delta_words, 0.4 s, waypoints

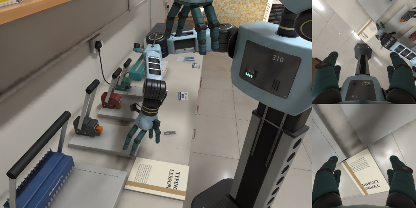R -51 595 625, -20 97 -13, 67 23 70, 112, tips 19 -66 131, 19 66 131, -19 66 131, -19 -66 131. L 81 177 542, 0 100 0, -54 0 84, 112, tips 19 66 131, 19 -66 131, -19 -66 131, -19 66 131. Camera 690, 0 56 83, 100 0 0

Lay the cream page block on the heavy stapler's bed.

R right 50 down 28 near 68 tipaway 9 ccw 27 tipright 8t500500500i500500500m500500500r500500500 L right 0 tipaway 0
